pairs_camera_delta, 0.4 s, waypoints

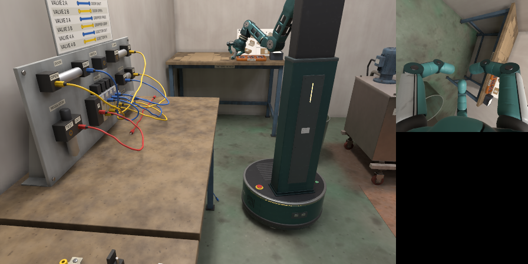R 255 -556 1983, -29 40 87, 29 -83 48, 32, tips 0 -25 136, 21 12 137, -21 12 137. Base. Camera 1290, -2 -91 -42

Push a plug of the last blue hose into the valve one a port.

position x=-72 y=+97 z=-84 rotation rx=-5.2 ry=-21.4 rz=-11.0 grip=+1 thumb thumb_x=+0 thumb_y=+1 thumb_z=+0 index index_x=+0 index_y=+1 index_z=+0 middle middle_x=+0 middle_y=+1 middle_z=+0
